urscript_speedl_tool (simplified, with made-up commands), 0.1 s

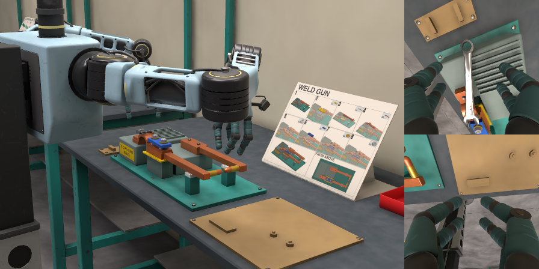R 72 414 1343, -16 98 -8, 46 0 -89, 25, tips 19 -21 131, 19 21 132, -19 20 131, -19 -20 131. L -200 464 1892, 0 100 0, 98 0 19, 81, tips 19 47 131, 19 -50 131, -19 -50 131, -19 49 131. Base. Camera 611, 0 27 96, 100 -1 0

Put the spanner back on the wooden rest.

right: speedl(in_tool([0.000, 0.000, 0.000, 0.00, 0.00, 0.00]), a=5)
right: rq_move(197)
right: set_thumb([0.000, 0.000, 0.000])
right: set_index([0.000, 0.000, 0.000])
right: set_middle([0.000, 0.000, 0.000])
right: set_ring([0.000, 0.000, 0.000])
left: speedl(in_tool([-0.058, -0.013, 0.039, 0.00, -0.36, -0.06]), a=5)
left: rq_move(118)
left: set_thumb([0.000, -0.085, -0.084])
left: set_index([0.000, 0.036, -0.083])
left: set_middle([0.000, 0.047, -0.083])
left: set_ring([0.000, -0.047, -0.072])
set_base([0.000, 0.000, 0.00])
